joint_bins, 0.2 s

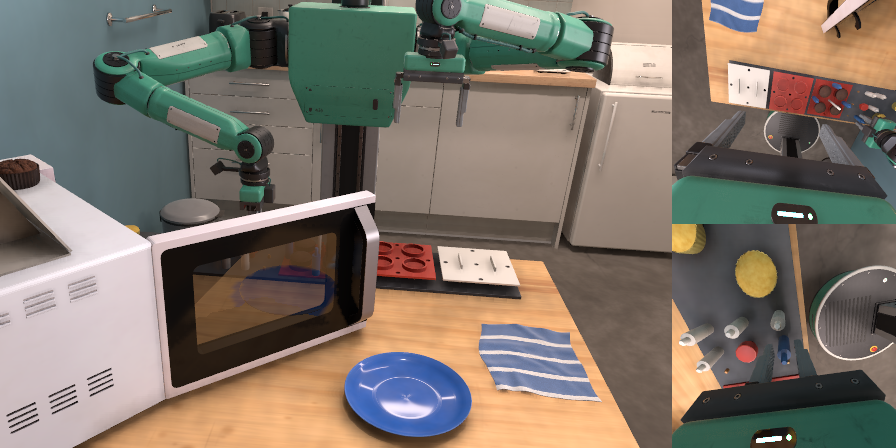R joints 79 46 -105 119 -108 74 -14, 459 -183 48, -1 0 -100, -100 -1 1, 30. L joints 103 42 -84 105 -77 101 -115, 548 183 359, 0 0 -100, 0 -100 0, 110. Torso joints 604. Base. Camera 1708 94 634, -91 -7 -41, -9 100 4

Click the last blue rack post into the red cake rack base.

128 128 128 128 128 128 128 69 128 128 128 128 128 128 128 255 128 128 128 128
